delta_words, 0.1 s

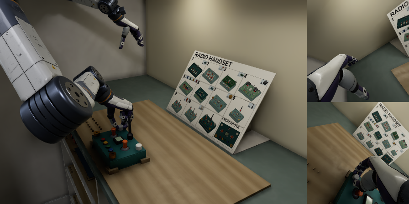R -119 442 818, 0 100 1, 82 -1 57, 12, tips 14 30 124, 24 57 125, 6 58 125, -10 43 56, -22 42 51. L -108 241 1270, 0 100 0, -82 0 -57, 96, tips 15 12 123, 21 -106 124, 4 -106 125, -13 -106 122, -28 -104 102. Base. Camera 509, 0 39 92, 100 0 0

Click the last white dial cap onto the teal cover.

R down 2 close 12t502520494i498491497m500490495r500500500l500500501 L right 0t500500500i500500500 B500500500
